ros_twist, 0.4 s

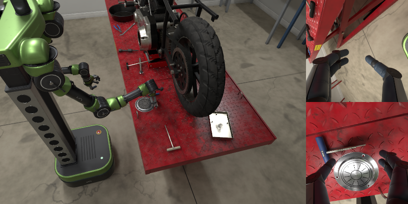R 627 -34 762, 14 -3 -99, -12 -99 2, 105, tips 0 -62 146, 12 60 147, -12 60 147. L 232 290 736, 40 51 -77, -47 -60 -64, 39, tips 0 29 145, 12 -28 147, -12 -28 147. Base. Camera 332 -990 1906, 19 63 -76, 96 -27 2

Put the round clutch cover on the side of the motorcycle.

right_twist: {linear: {x: 0.009, y: 0.002, z: -0.031}, angular: {x: 0.00, y: 0.00, z: 0.00}}
right_gripper: {position: 0.105}
right_thumb: {thumb_x: 0.000, thumb_y: 0.000, thumb_z: 0.000}
right_index: {index_x: 0.000, index_y: 0.000, index_z: 0.000}
right_middle: {middle_x: 0.000, middle_y: 0.000, middle_z: 0.000}
left_twist: {linear: {x: 0.000, y: 0.000, z: 0.000}, angular: {x: 0.00, y: 0.00, z: 0.00}}
left_gripper: {position: 0.040}
left_thumb: {thumb_x: 0.000, thumb_y: 0.000, thumb_z: 0.000}
left_index: {index_x: 0.000, index_y: 0.000, index_z: 0.000}
left_middle: {middle_x: 0.000, middle_y: 0.000, middle_z: 0.000}
cmd_vel: {linear: {x: 0.000, y: 0.000}, angular: {z: 0.000}}
